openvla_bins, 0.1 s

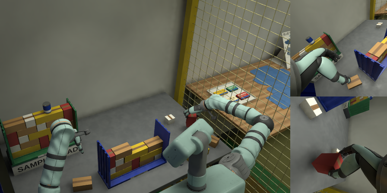R 272 115 1746, -4 46 88, -100 -5 -2, 45, tips 13 10 105, 18 67 105, 4 67 106. L -274 206 1263, 27 76 59, 35 50 -79, 63, tips 13 -1 105, 18 -77 106, 3 -77 105. Base. Camera 1188, 5 -82 -58

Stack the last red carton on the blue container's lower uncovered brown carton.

116 119 116 127 137 134 95 128 128 128 128 128 128 128 128 128 128 128 128 128 128 128 200 128 128 128 128 128 128 128 128 128 128 128 128
